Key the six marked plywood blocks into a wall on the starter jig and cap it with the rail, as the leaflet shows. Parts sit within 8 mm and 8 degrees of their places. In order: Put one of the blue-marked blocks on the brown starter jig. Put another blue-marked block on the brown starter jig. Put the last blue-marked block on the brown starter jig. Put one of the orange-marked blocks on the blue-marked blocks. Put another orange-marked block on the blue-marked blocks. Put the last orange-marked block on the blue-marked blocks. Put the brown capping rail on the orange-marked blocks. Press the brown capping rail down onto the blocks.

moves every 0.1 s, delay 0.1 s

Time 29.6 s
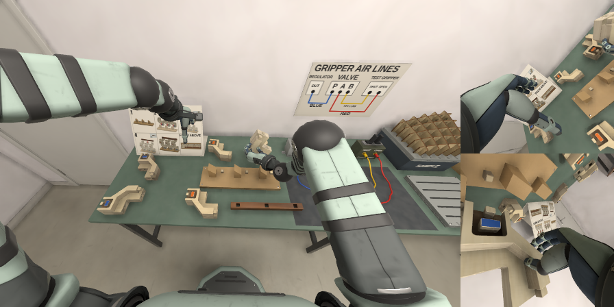C548 R533632371505511599405530502015t514524604i524550604m504553604r490550602e546556302 L469589353500600500497500400080t513510603i518411604m503411605r489410602e436514270

R511504490501499490500
R511505490501499489500
R510505490501499489500
R510506490501499489500
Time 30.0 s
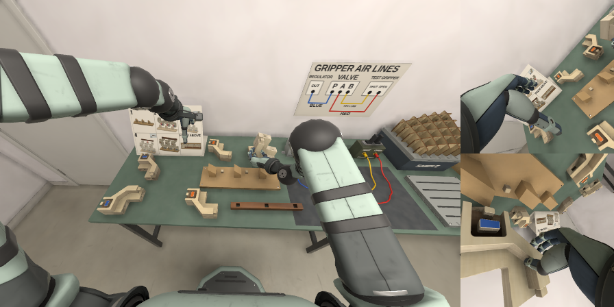C548 R537634367505509599410544500015t514524604i525550604m504553604r490549602e544556301 L469589353500600500497500400080t513510603i518411604m503411605r489410602e435514270

R510507490501499489500e503500501
R509509489501499489500e509500502
R510509489501499490500t501534482i492482491
R509508490500499491500
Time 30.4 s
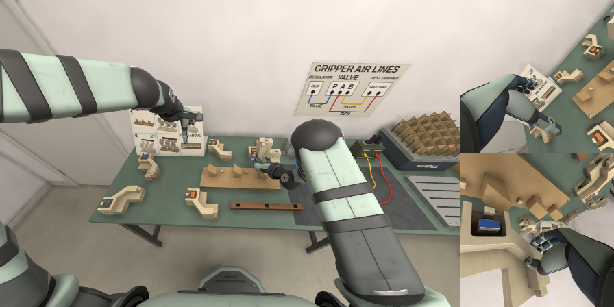C548 R541639363504507600418557499015t514524604i525550604m504553604r490549602e546556302 L469590353500600500497500400080t513510603i518411604m503411605r489410602e435514270

R507506492500499492500
R504504494501499494500
R503502496501499496500t502535482i492482491
R502500497
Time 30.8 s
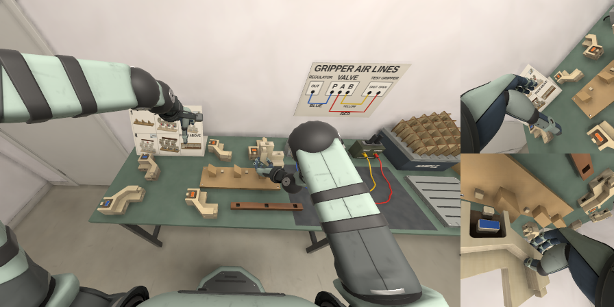C548 R543641361504507600423564498015t514524604i522550604m504553604r490549602e545557302 L469590353500600500497500400080t513510603i518411604m503411605r489410602e436514270

hold
Rt501534483i501481492m500490495
Rt498533483
hold
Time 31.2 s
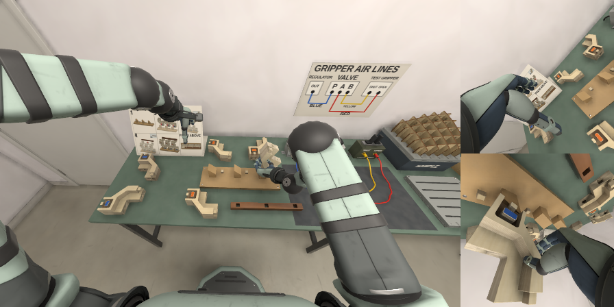C548 R543641361504507600423564498013t518526603i514553604m503550603r490547601e544557302 L469590353500600500497500400080t513510603i518411604m503411605r489410602e435515270

R500500499501500499500t496532484i503479491
R500501499501501498500
R500503498500501497500
R499504498500500496500
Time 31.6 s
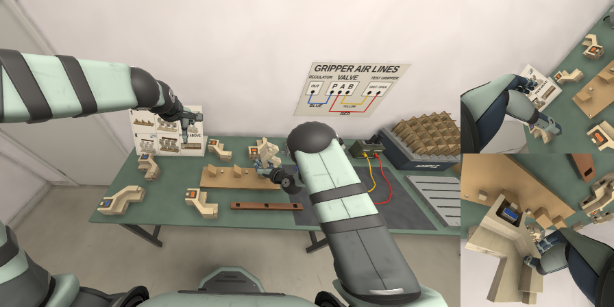C548 R543642361505506600425566499013t517526603i513553604m503550603r490547601e543557302 L469590353500600500497500400080t513510603i518411604m503411605r489410602e435515270

R499505498501500495500t495532484e498501499
R499506498501501495500
R500507498501501495500e502500501
R500507499501501495500t494532484r500497499
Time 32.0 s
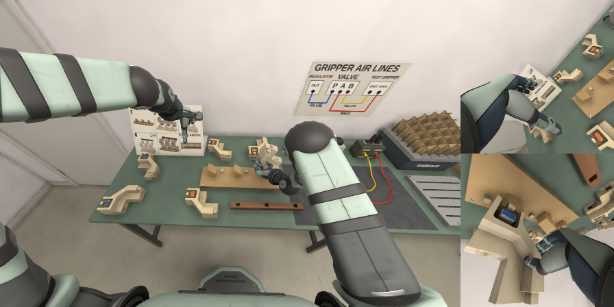C548 R543645361506505600430571501014t516525603i513553604m503551603r490547601e543557302 L469589353500600500497500400080t513510603i518411604m503411605r489410602e436514270

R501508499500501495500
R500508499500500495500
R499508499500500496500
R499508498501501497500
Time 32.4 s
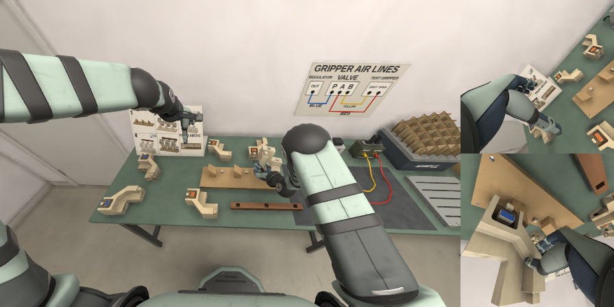C548 R543649361507504600435576501014t514525604i513553604m503551603r490549602e541559302 L469590353500600500497500400080t513510603i518411604m503411605r489410602e436515270

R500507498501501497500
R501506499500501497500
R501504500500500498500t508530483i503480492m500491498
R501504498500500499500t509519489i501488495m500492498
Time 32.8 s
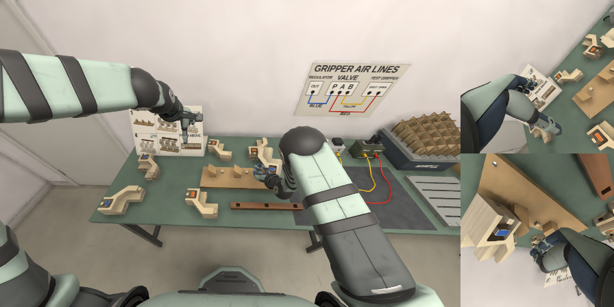C548 R543652361508503600438578502000t508543597i516537599m503548602r490544600e541560302 L469590353500600500497500400080t513510603i518411604m503411605r489410602e436515270

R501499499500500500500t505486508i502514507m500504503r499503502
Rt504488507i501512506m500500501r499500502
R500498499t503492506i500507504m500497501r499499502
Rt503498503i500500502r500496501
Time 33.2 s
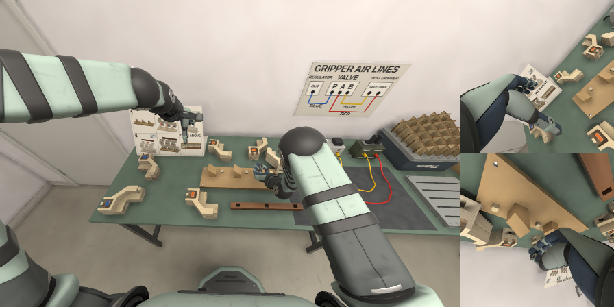C548 R543652361508503600438578502001t512534603i518547605m503549605r489545602e541560302 L469590353500600500497500400080t513510603i518411604m503411605r489410602e436515270

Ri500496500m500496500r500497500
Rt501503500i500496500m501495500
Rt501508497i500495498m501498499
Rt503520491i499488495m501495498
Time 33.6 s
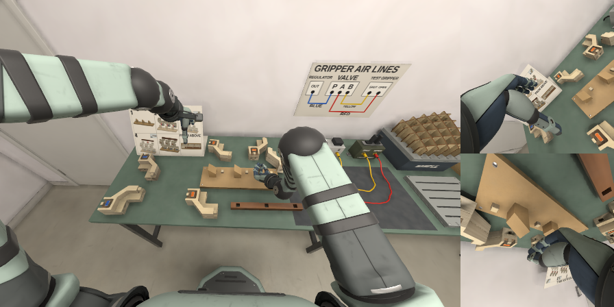C548 R543652361508504600438578502000t512536604i518544606m504544605r489542602e541560302 L469590353500600500497500400080t513510603i518411604m503411605r489410602e436515270

R501497498500502502500t502512496i499495498m500503500r499506502
R503493496499504504500t500485503i501516503m499518503r499521503
R504488493498506506500t500460503i500533502m499535502r498537501
R505485491498508508500t500455501i501534501m500536500r500531499
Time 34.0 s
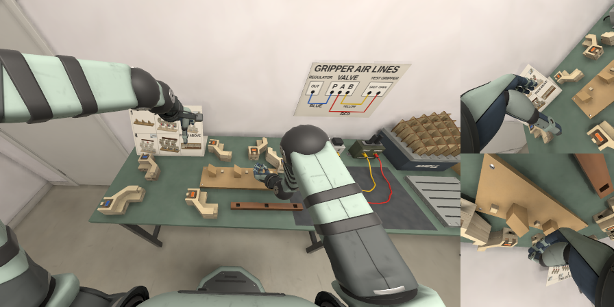C548 R544649360513506599434575504021t512526607i519558608m503560607r488562605e542557302 L469590353500600500497500400080t513510603i518411604m503411605r489410602e436515270

R506482490497511511500i499527497r502519498
R507478490497513513500m500511498r502512497
R508476489497513513500m500504499
R509476488496513513500
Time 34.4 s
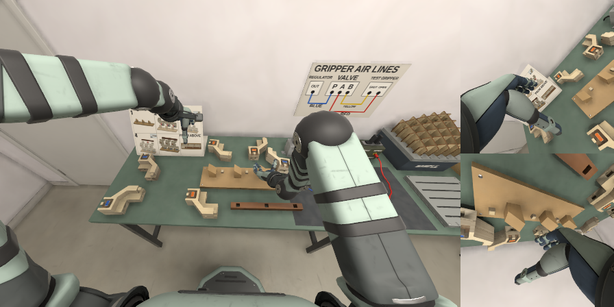C548 R547641356528513595424563514076t512494604i518581607m503585606r490584602e546547298 L469590353500600500497500400080t513510603i518411604m503411605r489410602e436515270

R509479489496513513500r500501500
R509482490496513513500e517478489
R509484490497513513500
R509485490497513513500
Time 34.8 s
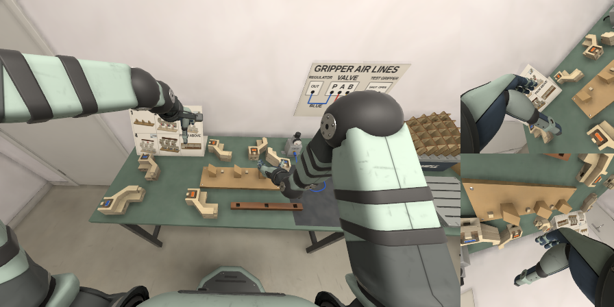C548 R552634352542525587417549526077t512493604i518581607m503585605r490586602e553536293 L469590353500600500497500400080t513510603i518411604m503411605r489410602e436515270

R509486490496513512500
R509486491496513512500
R509487491496513513500
R509488491496513513500
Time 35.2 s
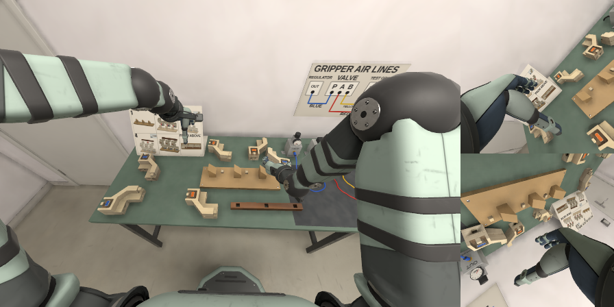C548 R556629348552539576415535540077t512493604i518581607m503585605r490585602e557529288 L469590353500600500497500400080t513510603i518411604m503411605r489410602e436515270

R509488492497513513500
R509489493497513513500
R509489492496513513500
R509489491496513513500
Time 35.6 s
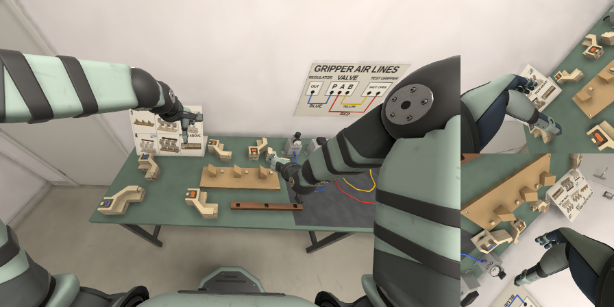C548 R559625344556553564419521555077t512493604i518581607m503585605r490585602e559523282 L469590353500600500497500400080t513510603i518411604m503411605r489410602e436515270

R509490491496513513500
R509491493496513512500
R510492493496513512500
R510492492497513513500
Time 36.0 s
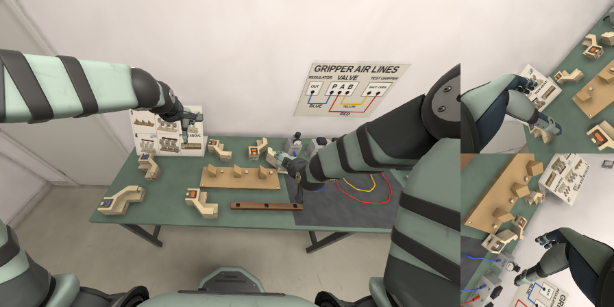C548 R563621341556567549428510568077t512493604i518581607m503585605r490585602e562519276 L469590353500600500497500400080t513510603i518411604m503411605r489410602e436515271

R510492492497513513500
R511492492496513513500
R511491492496513513500
R510490492497513513500
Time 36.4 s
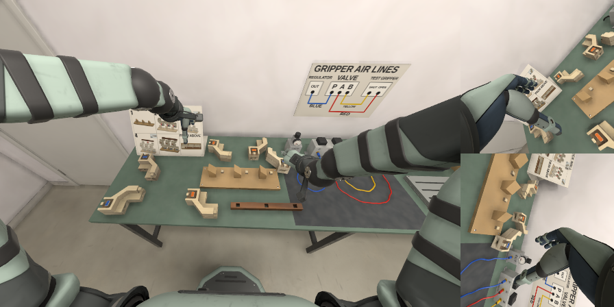C548 R567619337550579535441501581077t512493604i518581607m503585605r490585602e567516270 L469590353500600500497500400080t513510603i518411604m503411605r489410602e435515271

R510491492497513513500
R510492492496513513500
R511492492496513512500
R511491492496513512500
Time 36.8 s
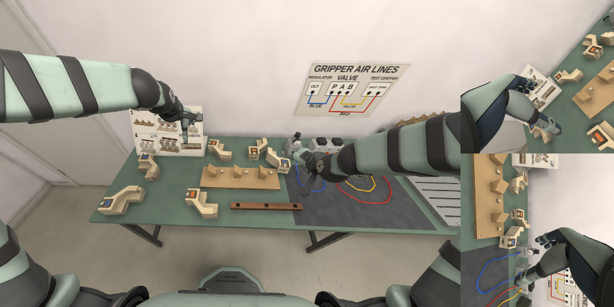C548 R571616334540589522458496591077t512493604i518581607m503585605r490585602e572513264 L469590353500600500497500400080t513510603i518411604m503411605r489410602e435515271

R511490492496513513500
R511491492497513513500
R511492492497513513500
R511492492496513512500
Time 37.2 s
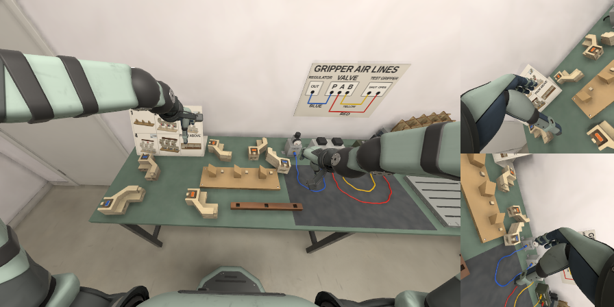C548 R576612331525596511477494597077t512493604i518581607m503585605r490585602e578512257 L469590353500600500497500400080t513510603i518411604m503411605r489410602e435515271

R511491492496513513500
R511492492496513513500
R510493492497511511500e501498491
R509494493497510509500e485495497
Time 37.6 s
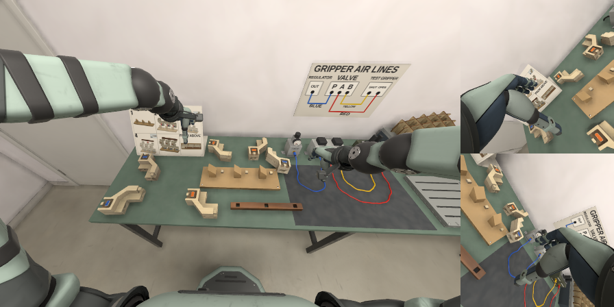C548 R580609327508600503496497600077t512493604i518581607m503585605r490585602e581511251 L468590353500600500497500400080t513510603i518411604m503411605r489410602e435515271

R506494495498508507500e481495501
R503495497499505505500e487497502
R502497498499502503500
R501499498500501501500
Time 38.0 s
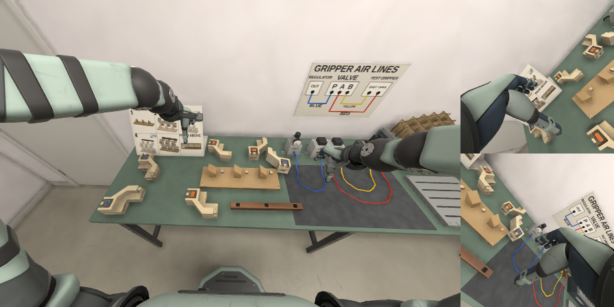C548 R582607326500600500504500600077t512493604i518581607m503585605r490585602e576509251 L469590353500600500497500400080t513510603i518411604m503411605r489410602e436515271

hold
hold
hold
B502497500
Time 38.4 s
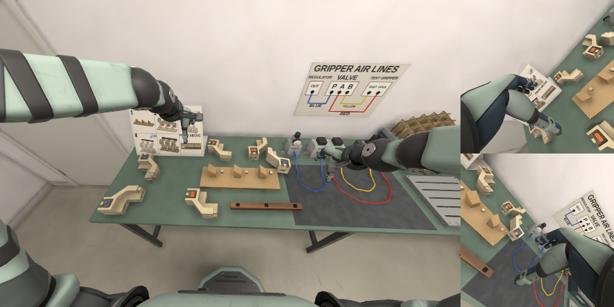C548 R582608326500600500505500600077t512493604i518581607m503585605r490585602e576509251 L468590353500600500497500400080t513510603i518411604m503411605r489410602e435515271

B506491500
R501500500 B511482500
B516473500
B521465500
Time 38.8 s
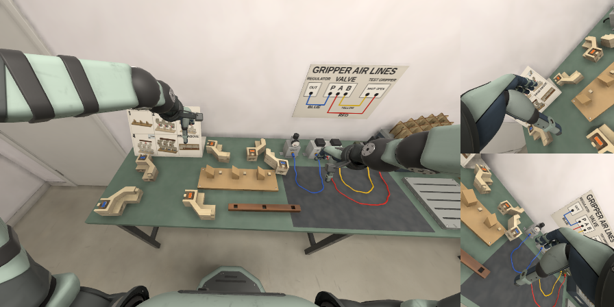C548 R582607327501600501505499600077t512493604i518581607m503585605r490585602e578510252 L469590354501600500497500400080t513510603i518411604m503411605r489410602e438515272

B525459500
B529453500
B532447500
B534444500
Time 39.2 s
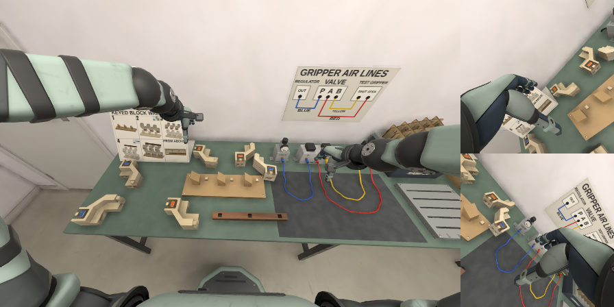C548 R582608326500600500505500600077t512493604i518581607m503585605r490585602e576509252 L469590353500600500497500400080t513510603i518411604m503411605r489410602e436515271

B536442500
B537440500
B537441500
B536441500
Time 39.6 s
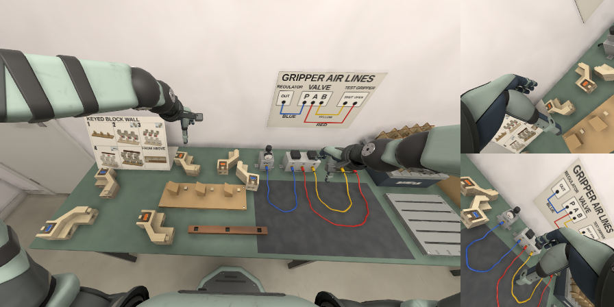C548 R582608326500600500505500600077t512493604i518581607m503585605r490585602e576509251 L468590353500600500497500400080t513510603i518411604m503411605r489410602e435515271

B534444500
B531448501
B528454500
B525460500
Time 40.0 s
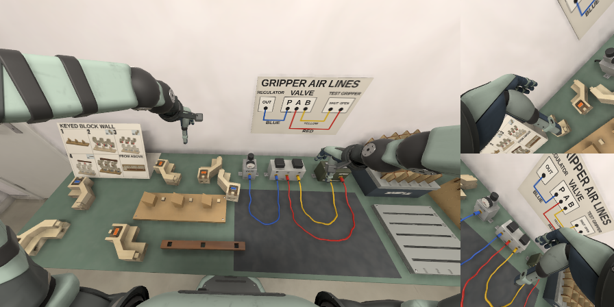C548 R581608326500600500505500600077t512493604i518581607m503585605r490585602e575509250 L468590353500600500497500400080t513510603i518411604m503411605r489410602e434515270

B521467500
B516474500
B510483500
B505492500
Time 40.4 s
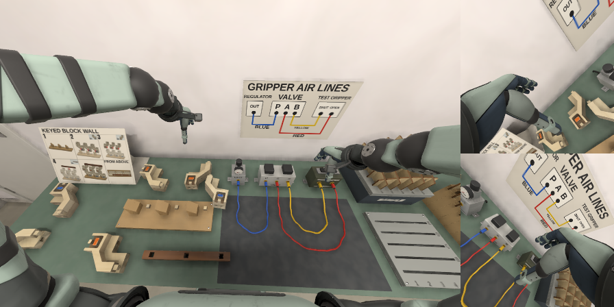C548 R581608325500600500505500600077t512493604i518581607m503585605r490585602e574509250 L468590353500600500497500400080t513510603i518411604m503411605r489410602e434514269

hold
hold
hold
hold
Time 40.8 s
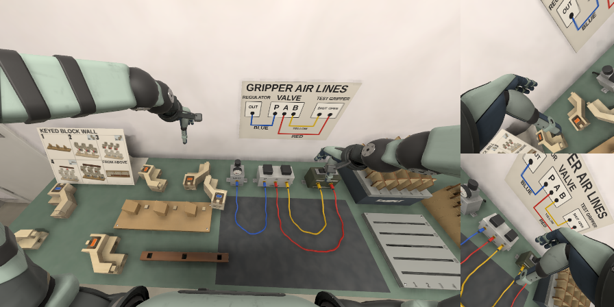C548 R582607326500600501505499600077t512493604i518581607m503585605r490585602e577509251 L469590353500600500497500400080t513510603i518411604m503411605r489410602e436515271

hold
hold
hold
hold
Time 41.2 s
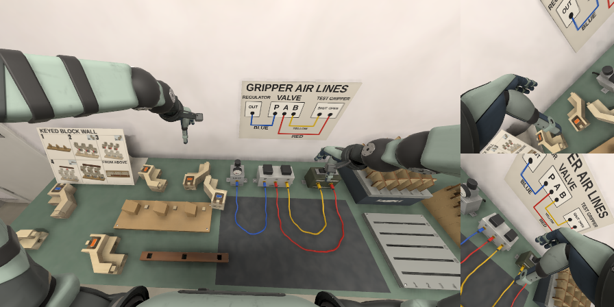C548 R582608326500600500505500600077t512493604i518581607m503585605r490585602e576509251 L468590353500600500497500400080t513510603i518411604m503411605r489410602e435515270

hold
hold
L500502500500503500500t500498501i500502501m500502500r500503500
L502506500499506500500t500496501m500501500r500504500
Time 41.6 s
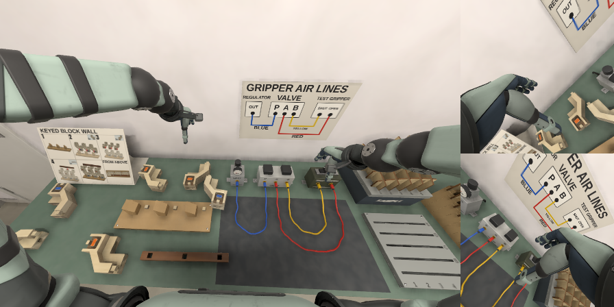C548 R582608326500600500505500600077t512493604i518581607m503585605r490585602e576509251 L469590353500600500495500400080t513510603i518411604m503411605r489411602e435515271

L502509500498510499500t500483504i500509503m500505501r500504500
L502511501498513499500t500499500i500502500m500503500
L503513501498515499500t500492501i500504501m500502500
L505514501498516498500t500482501i500508501m500505500
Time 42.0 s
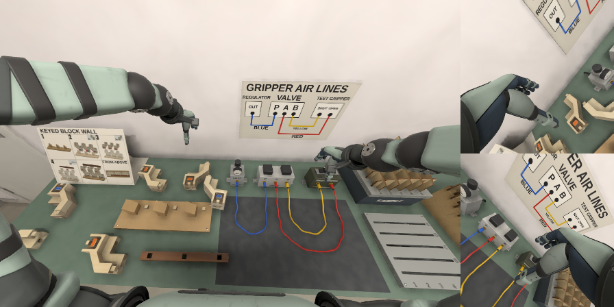C548 R582608326500600500505500600077t512493604i518581607m503585605r490585602e576509251 L470595354501600497478497403075t513503605i518417606m503415605r490414602e432518274

L505515501498517498500t500504500i500498500m500500499
L504515501498517499500m500499500
L504516501498517499500
L505516501498517498500m500499500
